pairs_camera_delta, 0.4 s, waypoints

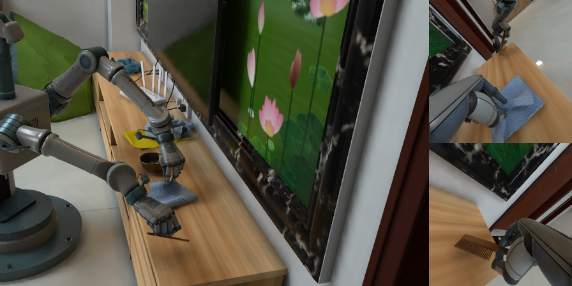R -133 269 1274, 18 94 27, 85 -1 -53, 0, tips 18 36 105, 19 58 104, 7 32 70, -8 29 64, -17 30 57. L -165 134 1603, -5 92 38, -51 -35 79, 1, tips 15 -40 123, 24 -60 122, 1 -52 124, -8 -28 65, -17 -31 56. Camera 1256, 8 -90 -44

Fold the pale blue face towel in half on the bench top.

R: position x=+0 y=+0 z=+1 rotation rx=+0.3 ry=-0.1 rz=+0.4 thumb thumb_x=+0 thumb_y=+5 thumb_z=-4 index index_x=+2 index_y=-7 index_z=-4 middle middle_x=+0 middle_y=+0 middle_z=+0 ring ring_x=+0 ring_y=+0 ring_z=-1 little little_x=+1 little_y=+0 little_z=+1 | L: position x=+1 y=-2 z=-4 rotation rx=+0.4 ry=+0.1 rz=-0.2 grip=-1 thumb thumb_x=+3 thumb_y=-21 thumb_z=-9 index index_x=-1 index_y=+6 index_z=-2 middle middle_x=+3 middle_y=+12 middle_z=-6 ring ring_x=+0 ring_y=-1 ring_z=-3 little little_x=+0 little_y=+1 little_z=+2
